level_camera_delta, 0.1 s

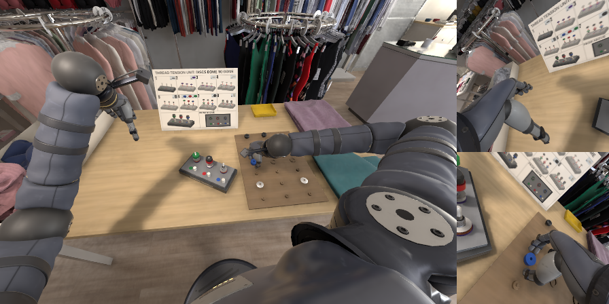R 113 520 418, 0 100 0, -24 0 97, 40, tips 15 19 124, 24 74 125, 7 74 125, -10 41 65, -21 39 60. L -305 306 391, 0 100 0, 47 0 -88, 96, tips 15 12 123, 21 -106 124, 4 -106 125, -13 -107 122, -28 -104 102. Base. Camera 544, 0 74 67, 100 0 0

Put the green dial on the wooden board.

R500498500500500500501t500500500i500500500m500500500r500500501l500500500 L500500500 B500500500
